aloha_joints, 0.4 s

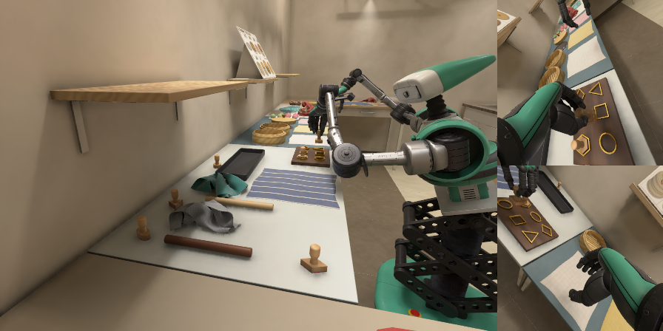R joints 112 69 -53 87 97 -91 -12, 578 -368 193, 1 0 -100, 84 54 1, 47, tips 15 16 125, 21 78 125, 4 78 125, -12 78 122, -28 80 109. L joints 97 17 -44 94 72 -93 4, 566 -36 137, 2 -2 -100, -49 87 -3, 13, tips 15 -33 124, 21 -60 125, 4 -63 125, -12 -57 122, -27 -58 109. Torso joints 79. Base. Camera 279 1215 406, 44 -83 -33, -88 -47 0
[1.698, 0.291, -0.770, 1.643, 1.254, -1.620, 0.064, 0.14, 0.015, -0.033, 0.124, 0.021, -0.060, 0.125, 0.004, -0.063, 0.125, -0.012, -0.057, 0.122, -0.027, -0.058, 0.109, 1.960, 1.207, -0.920, 1.517, 1.699, -1.596, -0.217, 0.49, 0.015, 0.016, 0.125, 0.021, 0.078, 0.125, 0.004, 0.078, 0.125, -0.012, 0.078, 0.122, -0.028, 0.080, 0.109, 0.079, 0.000, 0.000, 0.000]

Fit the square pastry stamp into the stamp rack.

[1.641, 0.252, -0.808, 1.627, 1.231, -1.551, -0.004, 0.00, 0.016, -0.044, 0.120, 0.021, -0.055, 0.124, 0.004, -0.058, 0.123, -0.012, -0.057, 0.122, -0.027, -0.058, 0.109, 1.960, 1.207, -0.920, 1.517, 1.700, -1.596, -0.217, 0.49, 0.015, 0.016, 0.125, 0.021, 0.078, 0.125, 0.004, 0.078, 0.125, -0.012, 0.079, 0.122, -0.027, 0.079, 0.109, 0.079, 0.000, 0.000, 0.000]
